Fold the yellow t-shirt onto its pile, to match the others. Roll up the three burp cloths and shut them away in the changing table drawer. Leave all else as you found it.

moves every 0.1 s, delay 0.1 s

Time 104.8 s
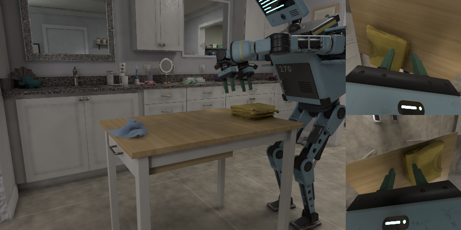C511 R614529609511597479546476415046e593475696 L583529584512597479454524585046e635468544

R500486510510501505500 L496486500510500505500
R500489507508501504500 L498490500508500504500
R500494504 L498494500
hold
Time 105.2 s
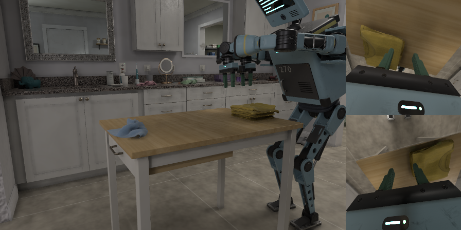C511 R615523613504600492547491412050e592469692 L581523584504600492453509588050e636467537

L500500501
hold
hold
hold
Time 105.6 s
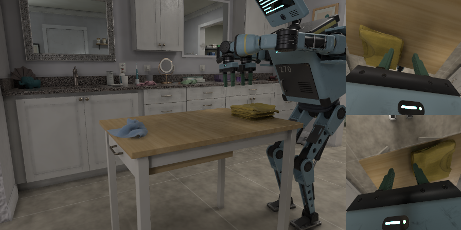C511 R615523613504600492547491412050e592469692 L581523584504600492453509588050e636467537

hold
R500501499
hold
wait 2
R498497504501500500504 L502497496501506500504
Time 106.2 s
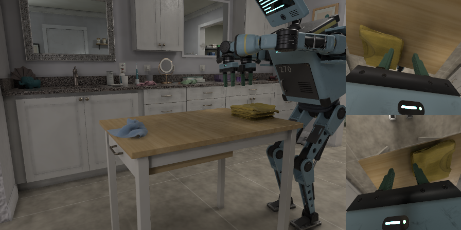C511 R615523613504600492547491412050e592469692 L581523584504600492453509588050e636467537

R497494508502500501503 L505494491502512500500
R496492510501501501500 L507492487502514500500
R496491511501501501500 L508492486501514500500
R495490513502501501500 L508490484501514500500e509492481
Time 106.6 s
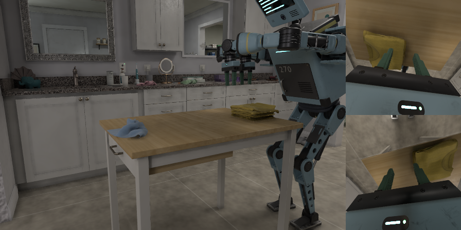C511 R613521616503600494546493412053e593467695 L584521580503600494468507595054e639466530

R494489514502501500503 L508490484502514500500e510492480
R494489515502501500500 L509489482502515500504
R494489515502501501500 L511490482502516499503
R493487515501502501500 L511487481502516500500
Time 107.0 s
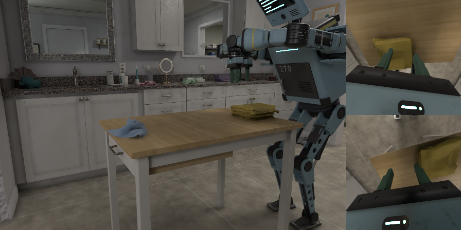C511 R610515623502600497545496411056e594464701 L588515572501600496493504600058e644463521

R493488515502502501500 L511487481501517500500
R493489515 L511488481501517500500
R493489514502501501504 L511489482502517500500
R494489514 L510489483502517500503
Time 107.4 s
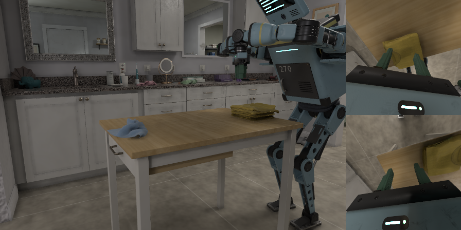C511 R607511629501600498543498410056e596461707 L593511565500600498516502599057e650461512

R494489513 L510489484502518500500
R494490512501501500500 L510490485501518499500
R494491510 L510491485500518499500
R493491509501501500500 L510491486500518500500
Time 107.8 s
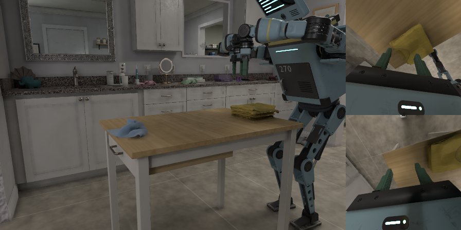C511 R605506634500600500542500409060e598460711 L597506558500600500542500591060e655460506

R493491509500502500500 L511491487500518500500
R494492509500502500500 L512491487500518500500
R494492509 L512492488500518500500
R493492508500501500500 L511493489500518499500
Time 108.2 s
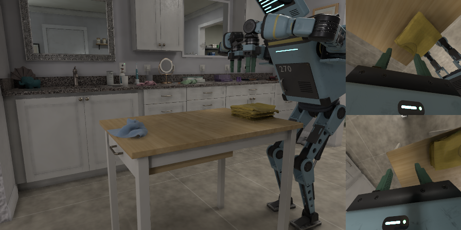C511 R602502638500600500540500408060e600459715 L602502552500600500565500576060e660460501

R492492507 L511493488500519499500
R493492507500501500500 L511492488500518500500
R493492507 L511492489500518500500
R494493507500501500500 L511493490500518500500
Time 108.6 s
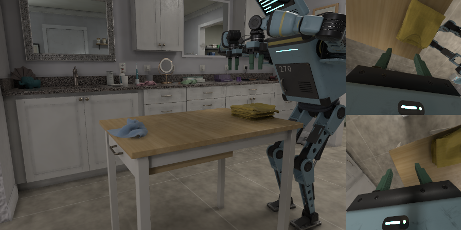C511 R599499641500600500539500408060e601458718 L607499547500600500584500554060e665459497

R494494506500501500500 L511493491500518500500
R493494505501501500500 L510493492500518500500e510496493
R493493505501501500500e503494504 L510494492500518499500
R494493505500501500500 L510494492500518499500
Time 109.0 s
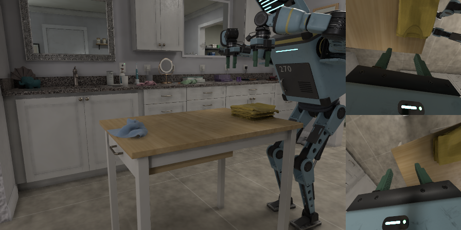C511 R595496644500600500537500407060e602457719 L612496543500600500597500526060e670458494

R494493505 L509493492500519500500
R495496504500501500500 L508496493500519500500
R495495503 L507496493500518500500e508495495
R495496503500501500500 L507496494500518500500e509490496
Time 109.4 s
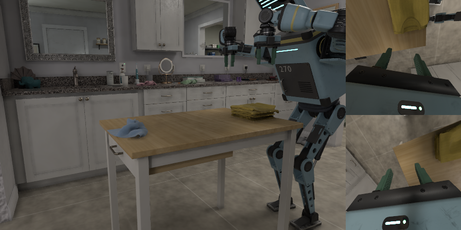C511 R593493646500600500536500407060e603456721 L616494540500600500600500500060e674457491

R495496504 L507495495500518500500e508493497
R496496503 L506495496500518500500
R496498503 L506497495500518499500
R496497503500501500500 L506496495500518500500
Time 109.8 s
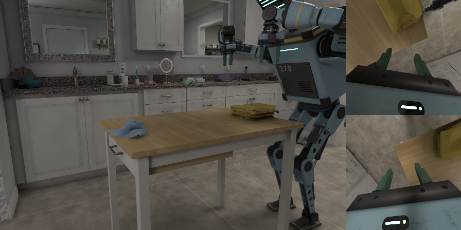C511 R591492647500600500535500406060e603455721 L619492538500600500596500473060e677456490

R496496503 L505496496500518500500
R496496502 L505497496500518500500
R496497502e501499500 L506497496500518500500e507494497
R497497502500501501500 L506497496500518500500e509489498
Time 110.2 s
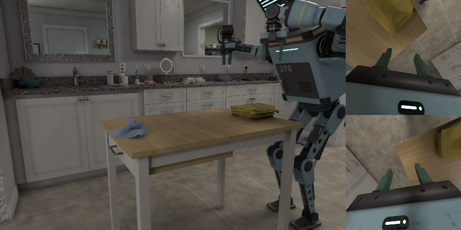C511 R589490648500600500534500406060e604455722 L621490536500600500585500448060e679456489

R497496503 L506496496500518500500
R497496502 L505496497500518500500
R497497502 L505497497500518500500
R496498502 L505498496500518500500
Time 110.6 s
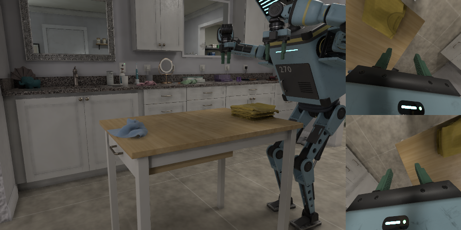C511 R588489649500600500534500406060e604454722 L624488534500600500567500426060e682455488

R496497502500501500500 L505498496500518500500
R497498502 L504498497500518500500
R498498502 L504498498500516500500
R498498501 L503498499500513500500
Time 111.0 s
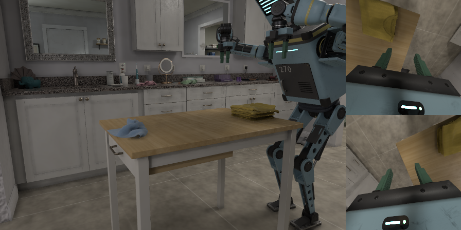C511 R587488650500600500533500405060e604454723 L626488533500600500545500411060e684456487

L502498499500511500500e502497500
R499499500 L501499499499507499500
hold
R500500500 L500500500500500500500
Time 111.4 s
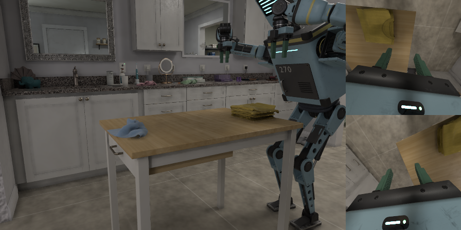C511 R586487650500600500533500405060e604454722 L626487533500600500532500405060e684455487

hold
hold
B501499499
B502497497
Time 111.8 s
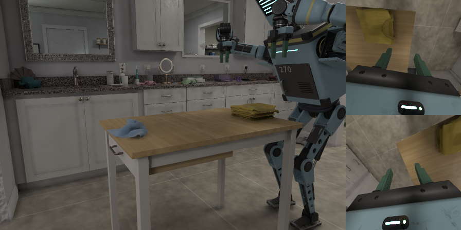C511 R586487650500600500533500405060e604454723 L626487533500600500532500405060e684455487

B503494495
B504491493
B506488491
B507486489
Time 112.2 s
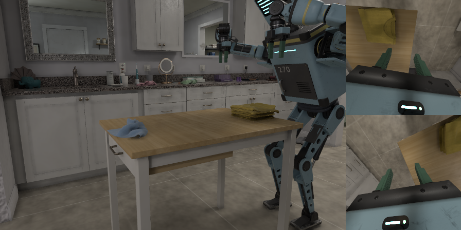C511 R584487655499600500531500405060e603454728 L622487536500600500530500405060e678455490

B508483488
B510481486
L500500501 B511479484
B511477482
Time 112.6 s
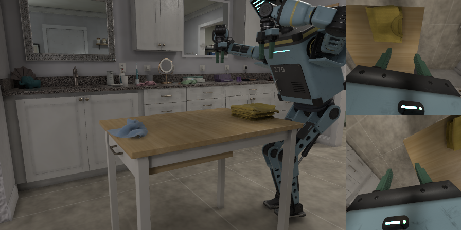C511 R579487666499600500527500404060e601454738 L613487546500600500527500404060e666455498

B512474480
B514472479
B515471478
B515469476
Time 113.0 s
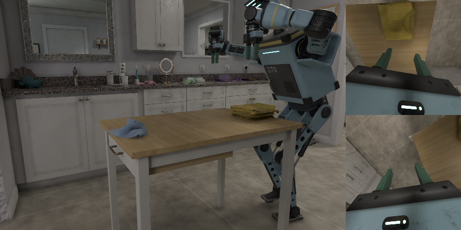C511 R573487683499600500521500402060e599454755 L599487561500600500521500402060e648455511

B515468475
B516466474
B517465473
B518462472
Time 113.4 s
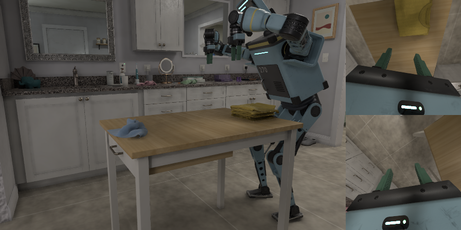C511 R567487705499600500514500401060e598454775 L583487582500600500513500401060e628455528

B518462471
B519461471
B519461470
B519461470
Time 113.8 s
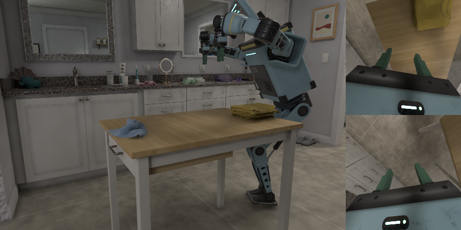C511 R561487735499600500504500400060e599454798 L565487610500600500503500400060e606455549

B519460470
B519460470
B519460469
B519460469
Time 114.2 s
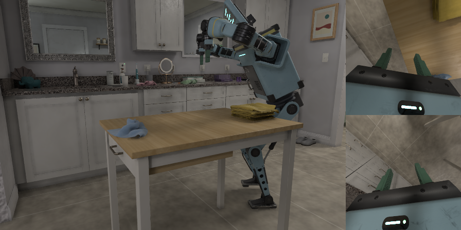C511 R558487759499600500495500400060e602454822 L552487634500600500495500400060e586455574

B519460470
B519461471
B519462471
B518463471
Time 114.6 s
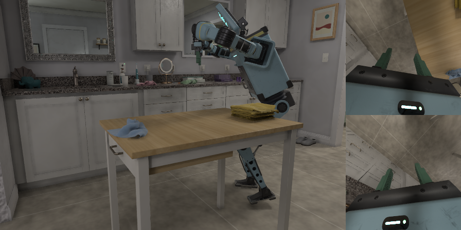C511 R557487786499600500486500401060e607454845 L540487663500600500486500401060e568455599

B517463472
B517465473
B517466474
B516468476
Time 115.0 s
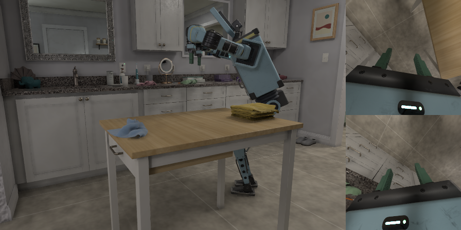C511 R559487812499600500478500402060e614454865 L531487690500600500477500403060e554455624

B515469477
B514471478
B513473479
B512475481
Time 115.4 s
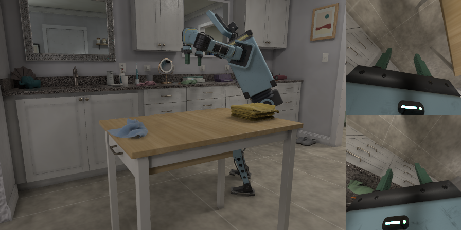C511 R562487832499600500471500404060e620454882 L526487713500600500471500404060e545455644

B511477482
B510480484
B509482486
B508484488
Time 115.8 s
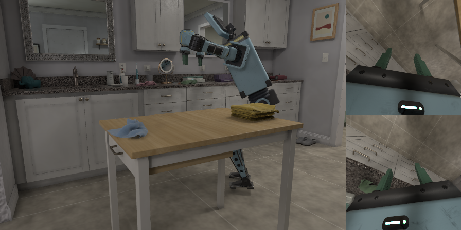C511 R566487847499600500466500406060e626454893 L523487730500600500466500406060e538455660

B507487490
B505489492
B504491494
B503494496
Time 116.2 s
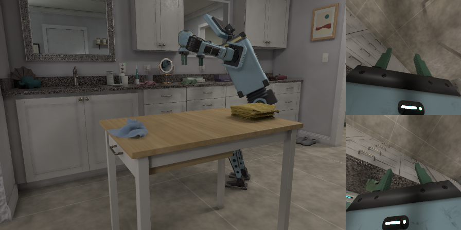C511 R568487856500600500463500407060e629454899 L522487740500600500463500407060e536455668

B502497497
B502500497
B506504493
B514508485
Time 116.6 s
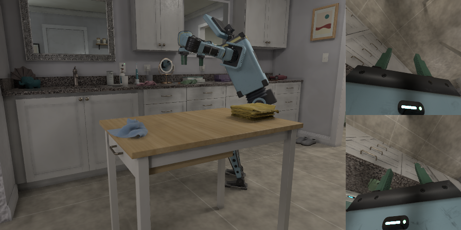C511 R568487858499600500462500407060e629454900 L521487743500600500462500408060e533455670

R498501500500500499500 B523512476
B532516468
B539520461
B545523455
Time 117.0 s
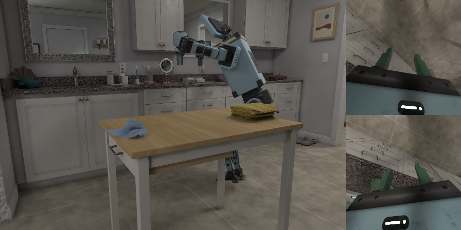C511 R564487863500600500455500411060e628454900 L508487752500600500455500411060e511455680

R499500500 B549525450
B555527444
B559528440
B560529438
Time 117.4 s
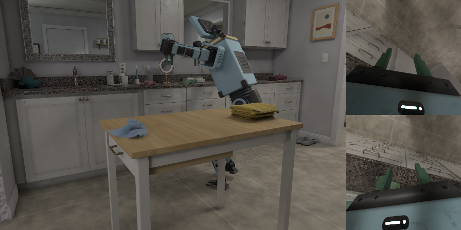C511 R556487875500600500440500420060e625454900 L480487776500600500439500421060e474455702

B562530437
B561529438
B560529439
B557528441
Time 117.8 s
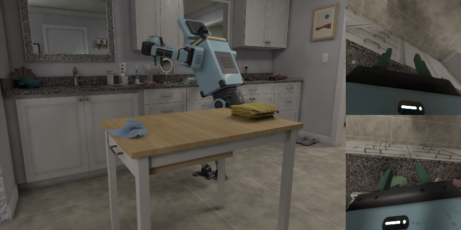C511 R550487887500600500427500432060e623454900 L459487802500600500427500432060e436455736

B554527444
B550525449
B545522454
B538519461
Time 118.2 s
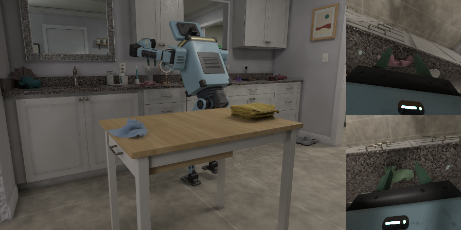C511 R547487901500600500417500445060e621454901 L443487832500600500416500445060e411455768

B531516468
B523512476
B515508484
B507504492
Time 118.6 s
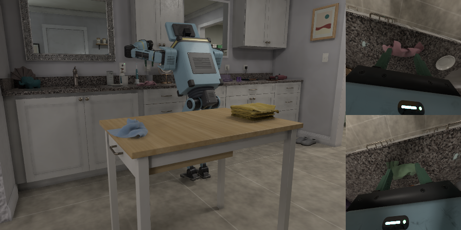C511 R546487908500600500412500453060e620454902 L436487850500600500412500453060e400455786

hold
hold
hold
hold
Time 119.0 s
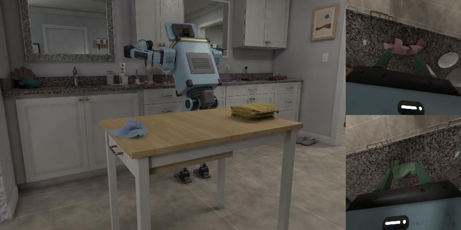C511 R547487908500600500412500453060e620454902 L436487850500600500411500454060e400455786

hold
hold
hold
R500503505500504500503 L497503499500499500503
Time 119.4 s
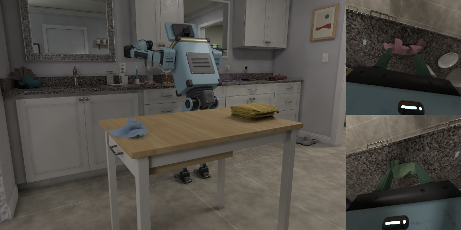C511 R546487908500600500412500453060e620454902 L436487850500600500411500454060e400455786

R500507512500508500496 L493507497500498500495
R500509516500510500500 L491510497500497500500
R500510518500511500494 L490512496500497500493
R501511520500511500500 L489513495500497500500
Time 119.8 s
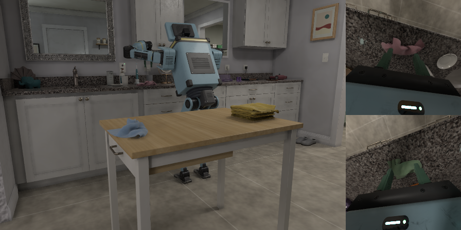C511 R546490914500600500407500464054e620456902 L433490849500600500413500451053e398457783

R501513523500512500497 L488514495500496500500
R501514524500512500500 L487514495500496500500
R501514525501512500500 L486515495500496500496
R501514525501512500500 L486516494500496500500
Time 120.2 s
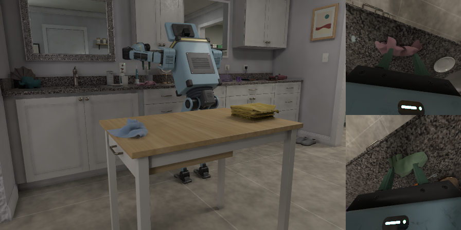C511 R547496924500600499402500481051e619459903 L428496847500600500416500446049e397461778

R501514526500513500496 L486516494500497500500
R501514526500513500500 L486516494500497500500
R500515526501512500500e495502502 L487516494500496500496
R500514525501511500500 L487515494500496500500e499504488
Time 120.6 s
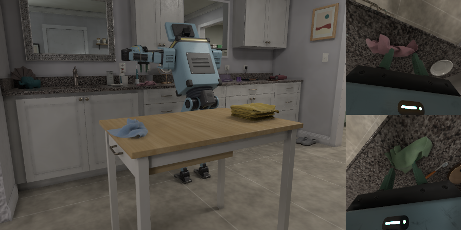C511 R547502935500600499400500501047e616461904 L422504844500600500419500441045e396465773

R501512523501511500496 L487515494500497500497
R501512522501511500500 L487513495501497500500
R501515521500511500497 L489514494500497500500
R500510519500509501500 L490511496500497500500
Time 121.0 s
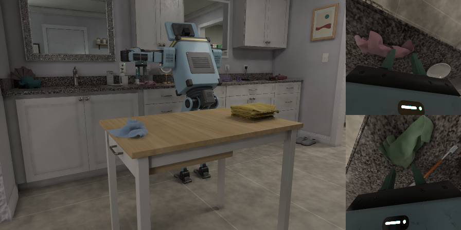C511 R547509946500600500402500520040e612462906 L415510841500600500422500437042e396467767

R501508516500508500500 L491510496500497500496
R501507513501508500500 L492508497
R500505510501506500500 L494506498500498501500
R501503506500503500500
